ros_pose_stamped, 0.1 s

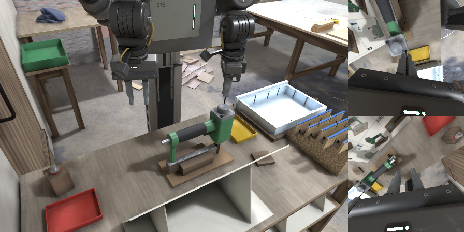R 558 -247 327, 0 0 -100, -25 -97 0, 28. L 512 49 269, 0 0 -100, -94 35 0, 3. Base. Camera 1093 -322 687, -75 25 -61, 31 95 1
right_pose: {position: {x: 0.5576, y: -0.2469, z: 0.3275}, orientation: {x: -0.992, y: 0.128, z: 0.001, w: 0.002}}
right_gripper: {position: 0.0281}
left_pose: {position: {x: 0.5118, y: 0.0490, z: 0.2687}, orientation: {x: 0.568, y: -0.823, z: 0.001, w: 0.003}}
left_gripper: {position: 0.0035}
base: {forward: 0.0000, left: 0.0000, turn_left: 0.000}

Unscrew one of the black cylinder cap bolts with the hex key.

right_pose: {position: {x: 0.5579, y: -0.2467, z: 0.3274}, orientation: {x: -0.992, y: 0.128, z: 0.001, w: 0.002}}
left_pose: {position: {x: 0.5119, y: 0.0489, z: 0.2676}, orientation: {x: 0.762, y: -0.648, z: 0.001, w: 0.002}}
left_gripper: {position: 0.0000}
base: {forward: 0.0000, left: 0.0000, turn_left: -0.001}
